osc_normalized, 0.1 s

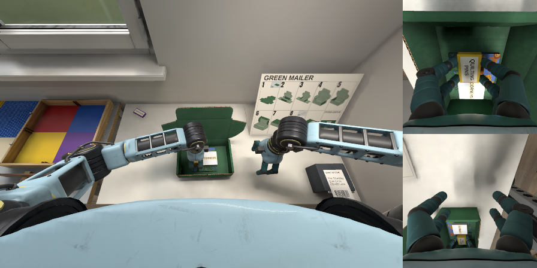R 298 -231 914, 0 0 -100, -100 -3 0, 78, tips 19 -47 131, 19 47 131, -19 47 131, -19 -47 131. L 331 23 834, -1 1 -100, 100 3 -1, 33, tips 19 24 130, 19 -26 131, -19 -25 131, -19 24 130. Base. Head 0 62. Camera 117 -1 1472, 47 0 -88, 0 -100 0

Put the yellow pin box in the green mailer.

[0.000, 0.000, 0.000, 0.000, 0.000, 0.000, -0.40, 0.000, 0.000, 0.000, 0.000, 0.000, 0.000, 0.000, 0.000, 0.000, 0.000, 0.000, 0.000, 0.000, 0.002, -0.004, 0.000, 0.000, 0.000, 0.68, 0.000, 0.000, 0.000, 0.000, 0.000, 0.000, 0.000, 0.000, 0.000, 0.000, 0.000, 0.000, 0.000, 0.000, 0.000, 0.000, 0.000]
